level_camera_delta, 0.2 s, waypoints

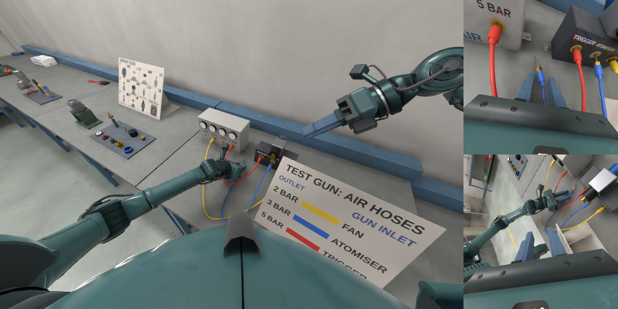R 192 239 299, -71 69 14, 65 57 50, 29. L 41 554 444, 55 61 57, 78 -15 -61, 29. Base. Head 3 47. Camera 573, 0 73 68, 100 0 0

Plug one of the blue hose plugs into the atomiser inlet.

R499500500 L492478489500500500500 B500500500 E500500
